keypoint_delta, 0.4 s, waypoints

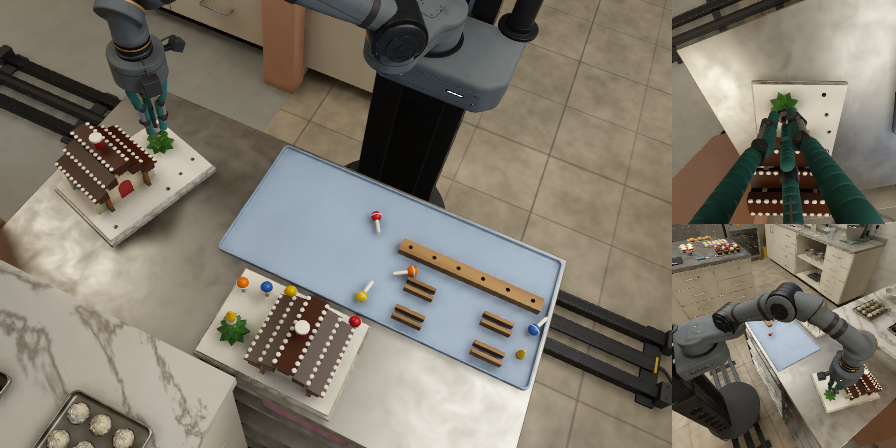R -300 916 784, -1 100 0, 100 1 2, 16. Base. Camera 1008, 7 85 52, 100 -8 0

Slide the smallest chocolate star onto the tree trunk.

R500502500486500500514500500 B500500500
